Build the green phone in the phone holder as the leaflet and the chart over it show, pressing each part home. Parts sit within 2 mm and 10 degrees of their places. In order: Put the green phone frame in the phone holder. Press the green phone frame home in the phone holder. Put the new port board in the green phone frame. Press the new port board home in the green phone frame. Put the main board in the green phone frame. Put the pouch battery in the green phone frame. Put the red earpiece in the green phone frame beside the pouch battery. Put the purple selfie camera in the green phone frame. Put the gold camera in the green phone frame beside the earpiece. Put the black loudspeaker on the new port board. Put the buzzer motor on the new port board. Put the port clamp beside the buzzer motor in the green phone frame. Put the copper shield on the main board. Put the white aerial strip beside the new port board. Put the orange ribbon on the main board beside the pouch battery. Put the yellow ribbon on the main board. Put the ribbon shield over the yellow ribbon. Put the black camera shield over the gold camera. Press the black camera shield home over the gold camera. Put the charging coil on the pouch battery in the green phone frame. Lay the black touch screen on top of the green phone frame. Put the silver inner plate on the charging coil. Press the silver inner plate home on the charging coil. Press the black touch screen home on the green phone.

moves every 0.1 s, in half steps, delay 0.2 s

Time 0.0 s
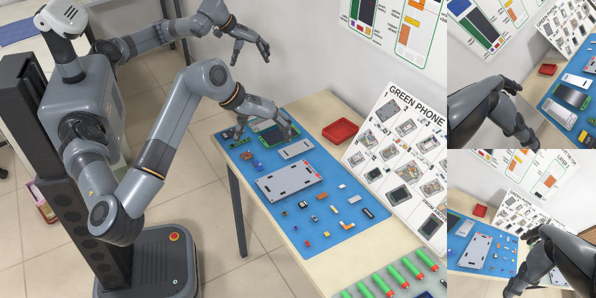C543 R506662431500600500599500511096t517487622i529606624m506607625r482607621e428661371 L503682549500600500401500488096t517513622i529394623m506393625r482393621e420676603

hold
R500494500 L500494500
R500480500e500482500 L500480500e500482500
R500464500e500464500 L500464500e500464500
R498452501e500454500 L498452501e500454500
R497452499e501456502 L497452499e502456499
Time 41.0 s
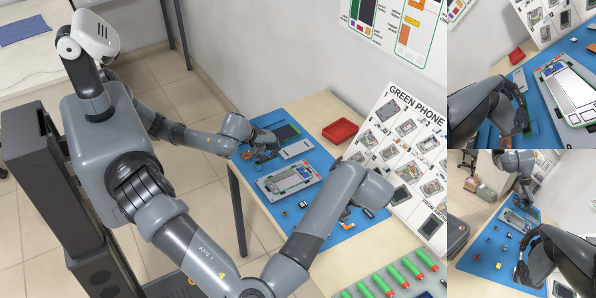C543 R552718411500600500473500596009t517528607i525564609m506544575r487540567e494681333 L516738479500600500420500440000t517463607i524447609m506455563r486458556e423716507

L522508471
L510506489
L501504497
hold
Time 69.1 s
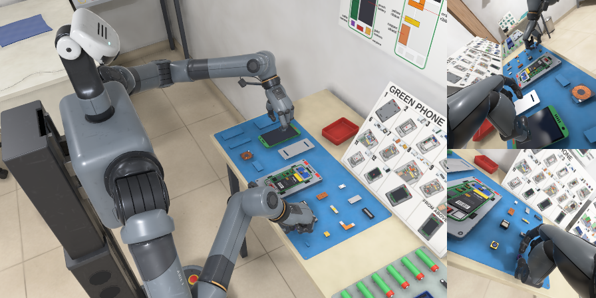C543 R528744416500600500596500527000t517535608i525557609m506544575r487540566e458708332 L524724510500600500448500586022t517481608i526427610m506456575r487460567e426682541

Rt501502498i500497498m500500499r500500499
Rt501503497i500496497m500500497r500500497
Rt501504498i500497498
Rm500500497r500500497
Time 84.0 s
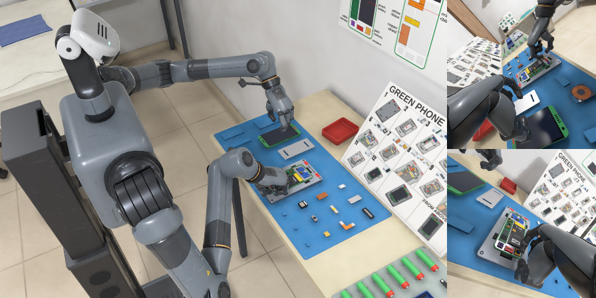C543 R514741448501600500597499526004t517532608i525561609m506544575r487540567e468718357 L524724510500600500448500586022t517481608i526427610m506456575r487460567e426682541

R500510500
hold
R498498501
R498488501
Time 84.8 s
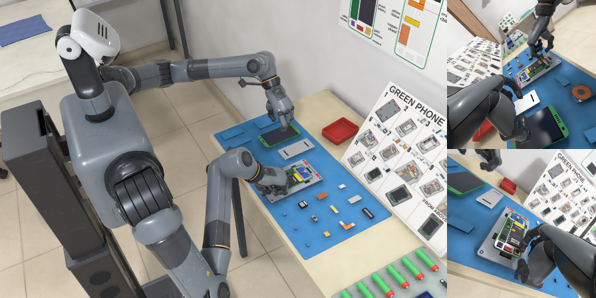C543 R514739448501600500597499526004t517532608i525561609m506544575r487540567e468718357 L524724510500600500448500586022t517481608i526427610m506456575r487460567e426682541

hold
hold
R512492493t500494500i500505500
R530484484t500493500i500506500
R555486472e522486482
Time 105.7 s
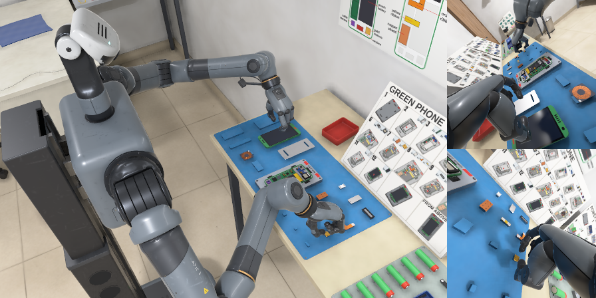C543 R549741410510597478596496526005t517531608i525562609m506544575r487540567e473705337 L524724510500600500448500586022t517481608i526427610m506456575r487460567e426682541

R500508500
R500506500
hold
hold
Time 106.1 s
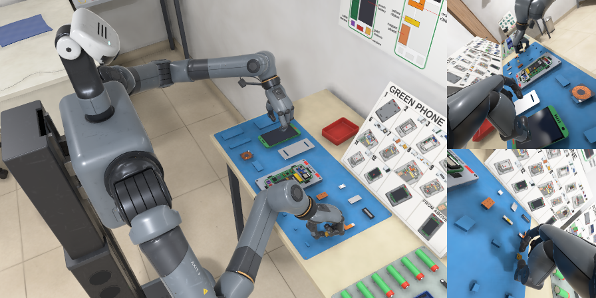C543 R549744410510597478596496526005t517531608i525562609m506544575r487540567e472706337 L524724510500600500448500586022t517481608i526427610m506456575r487460567e426682541

hold
Rt500506500i499494500
hold
Ri499494499
Rt501498500i500499499
R500502500t501501499i500497498m500500499r500500499
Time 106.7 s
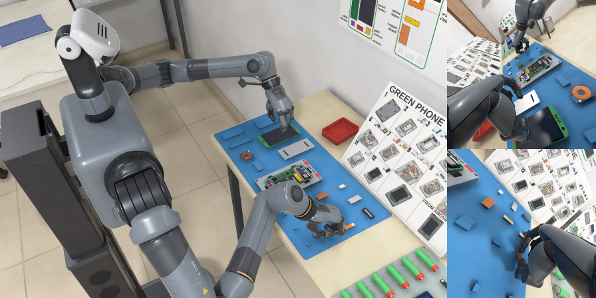C543 R549744409510597478596496526000t517535608i525558610m506544575r487540567e472706337 L524724510500600500448500586022t517481608i526427610m506456575r487460567e426682541

Rt501503498i500496498m500500497r500500497
hold
Ri500496498m500500497r500500497
Rm500500497r500500497
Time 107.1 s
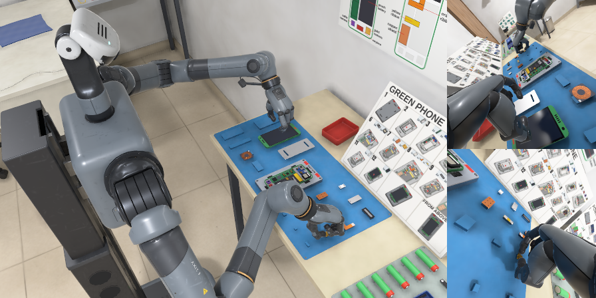C543 R549744409510597478596496526000t517534608i525557609m506544574r487541565e472706337 L524724510500600500448500586022t517481608i526427610m506456575r487460567e426682541

Rm500500497r500500497
R500498500m500500497r500500497
R500492500
R500484504m500500497r500501498
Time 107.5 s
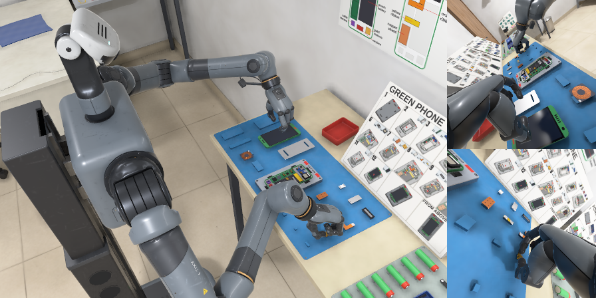C543 R549744409510597478596496526000t517534608i525557609m506544570r487541561e472706337 L524724510500600500448500586022t517481608i526427610m506456575r487460567e426682541

R498476513
R495472535
R491474566
R489480591
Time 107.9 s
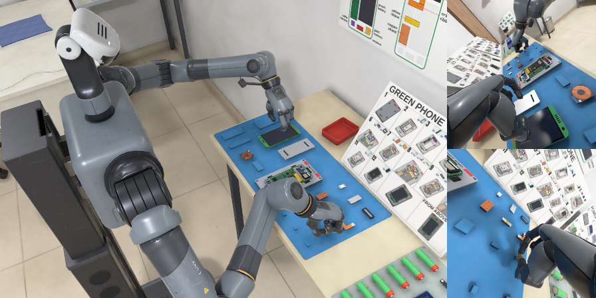C543 R549741411510597478596496526000t517534608i525557609m506544566r487541559e473706338 L524724510500600500448500586022t517481608i526427610m506456575r487460567e426682541

R488490605
R487498610e541514588
R485500611
R487500610
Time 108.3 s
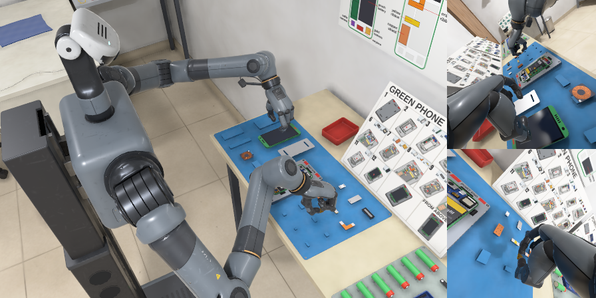C543 R547737428510597478596496526000t517534608i525557609m506544566r487542559e480710352 L524724510500600500448500586022t517481608i526427610m506456575r487460567e426682541

R487500610
R485500604
R488502593502498499500
R491504571
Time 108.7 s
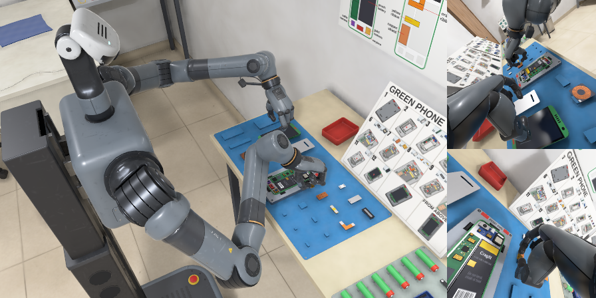C543 R544737452510597477597496526000t517534608i525557609m506544566r487542559e487711372 L524724510500600500448500586022t517481608i526427610m506456575r487460567e426682541

R493506544
R496504521
R500502507
R500502500
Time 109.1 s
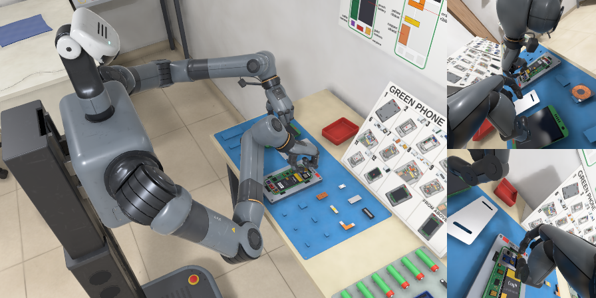C543 R542738468511597478596496526000t517534608i525557609m506544566r487542559e488710386 L524724510500600500448500585022t517481608i526427610m506456575r487460567e426682541

hold
hold
R500500500
hold
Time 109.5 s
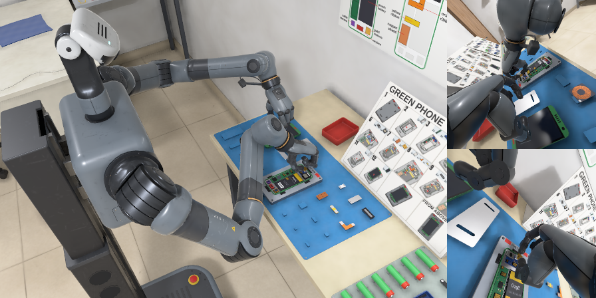C543 R542739469511597478596495527000t517534608i525557609m506544566r487542559e488710387 L524724510500600500448500586022t517481608i526427610m506456575r487460567e426682541

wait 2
R500504500500496500500
R500508500499494498500e507496491
R502510499
R502508499500498500500
R500506500
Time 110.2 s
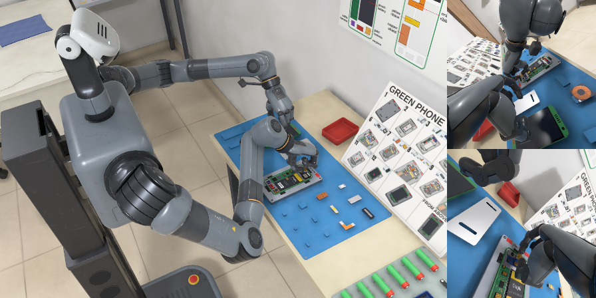C543 R542740469512597478596495529000t517534608i525557609m506544566r487542559e489710386 L524724510500600500448500586022t517481608i526427610m506456575r487460567e426682541

R500504500
hold
hold
Rt500503498i500497499m500501499
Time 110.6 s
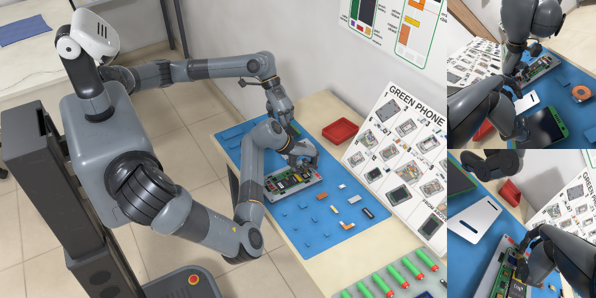C543 R543741469512597478595495530000t517534608i525557609m506544566r487542559e489710385 L524724510500600500448500586022t517481608i526427610m506456575r487460567e426682541

Rt500501500i500499500m500501500
Rt500499500i500501500m500499500
Rt500498500i500502500m500499501
Rt500497500i500503500
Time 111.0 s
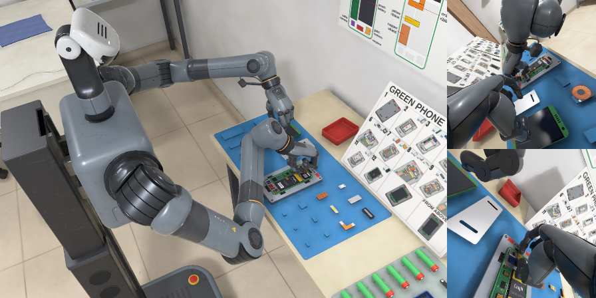C543 R543741469512597478595495530000t517534608i525557609m506544565r487542559e489710385 L524724510500600500448500586022t517481608i526427610m506456575r487460567e426682541

Rt500499500i500503500m500500502r500499502
Rm500500504r500499504
hold
Rm500500504r500500504
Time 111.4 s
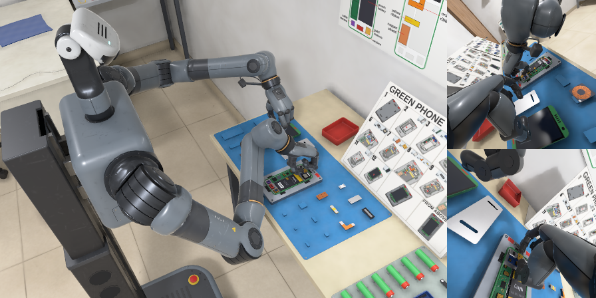C543 R543741469512597478595495530004t517532608i525560609m506543567r487541560e489710385 L524724510500600500448500586022t517481608i526427610m506456575r487460567e426682541

Rm500500504r500500503
R500498500m500500504r500500503
R500492500r500500502
R500488500
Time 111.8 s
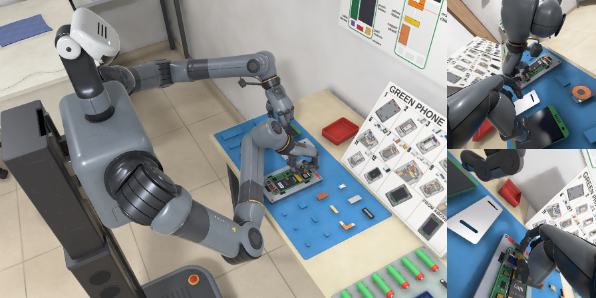C543 R543741469512597478595495530004t517532608i525561609m506543573r487540565e489710385 L524724510500600500448500586022t517481608i526427610m506456575r487460567e426682541

R511492503r500500501
R522500506
R518504503
R507506500
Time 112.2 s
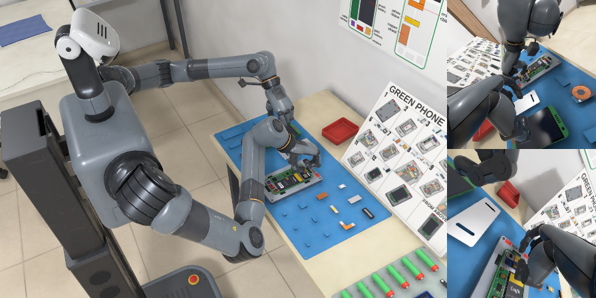C543 R544739469512597478595495530004t517532608i525561609m506543574r487540566e489709386 L524724510500600500448500586022t517481608i526427610m506456575r487460567e426682541

R500508500
R498510501
R498508501
R500504500
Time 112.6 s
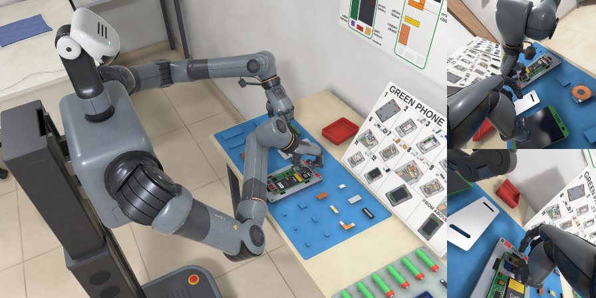C543 R546741469512597478595495530003t517532607i525561609m506543574r487540567e490709386 L524724510500600500448500586022t517481608i526427610m506456575r487460567e426682541

R502494499t502499501
R502484499
R500480500
R500482500t499500500
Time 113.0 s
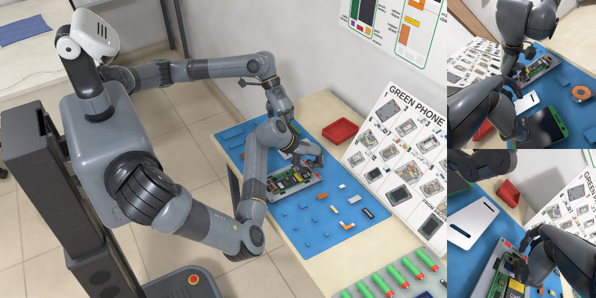C543 R546740469512597478595495530003t517532608i525561609m506543574r487540567e490709386 L524724510500600500448500586022t517481608i526427610m506456575r487460567e426682541

R500490500t499500500
hold
hold
R500496496500490500500t500497500i500502500
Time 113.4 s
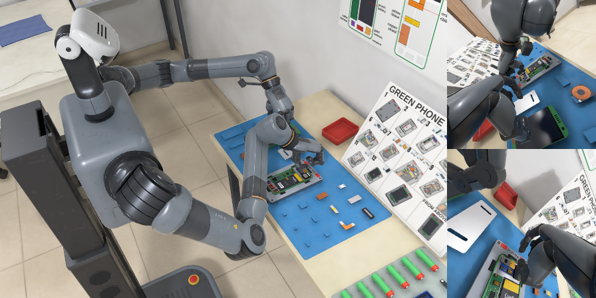C543 R546737469512597478595495530004t517532608i525561609m506543574r487540567e491708387 L524724510500600500448500586022t517481608i526427610m506456575r487460567e426682541

R500492488500480500500t500496500i500503500
R503490477500466500500t500497500i500503500
R507490468500452500500
R509492460500442500500e513484408
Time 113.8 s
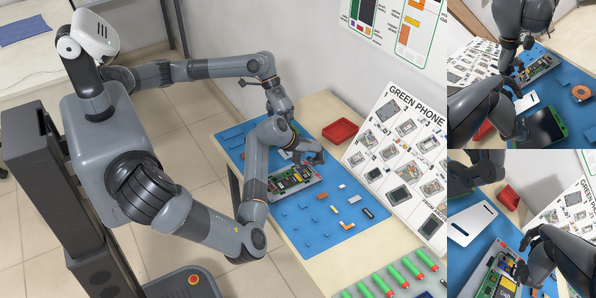C543 R546736468514597479592495539007t517529608i525563609m506543574r487540567e491709384 L524724510500600500448500586022t517481608i526427610m506456575r487460567e426682541

R509494457500436500500
R509496457500432500500
R508500458501432502500
R510502459501432502500
